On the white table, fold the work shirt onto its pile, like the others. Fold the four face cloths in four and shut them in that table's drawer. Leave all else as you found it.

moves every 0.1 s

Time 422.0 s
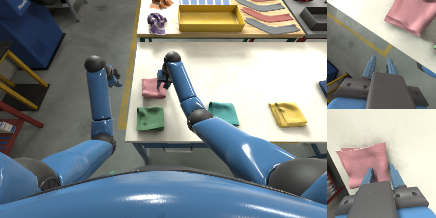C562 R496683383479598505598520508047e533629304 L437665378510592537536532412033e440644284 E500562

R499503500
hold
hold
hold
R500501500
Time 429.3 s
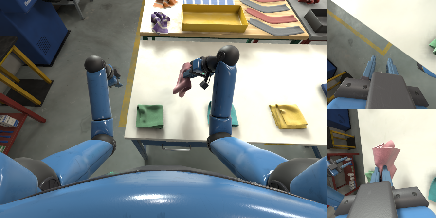C562 R525642369451581532587549509011e554643287 L437665378510592537536532412033e440644284 E500562

B484475526
B482471530
B480468532
B478465535
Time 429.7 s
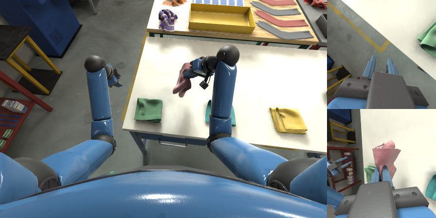C562 R525642369451581532587549509011e554643287 L437665378510592537536532412033e440644284 E500562

B476462539
B475459542
B474457544
R501500500 B472455545
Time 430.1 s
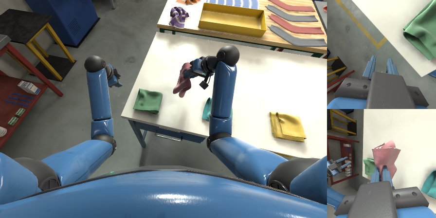C562 R525642369451581532587549509011e555643287 L437665378510592537536532412033e442644282 E500562

B471454547
B471452549
B471451549
B470451549
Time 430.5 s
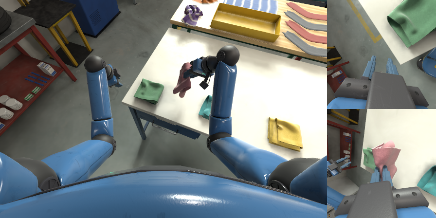C562 R526642370451581532587549508011e554643288 L437665378510592538536532412033e440644284 E500562

B470451550
B470452549
B470452549
B472453547
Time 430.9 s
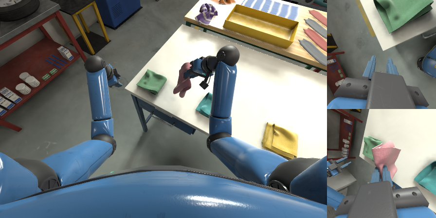C562 R525642370451581532587549508011e553643287 L437665378510592538536532412033e440644284 E500562

B473455546
B473457544
B474459542
B476462539
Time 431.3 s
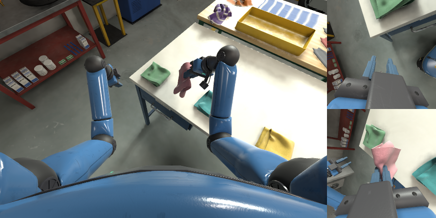C562 R525642370451581532587549508011e553643287 L437665378510592538536532412033e440644284 E500562

B478465536
B480468533
B482471529
B484475525
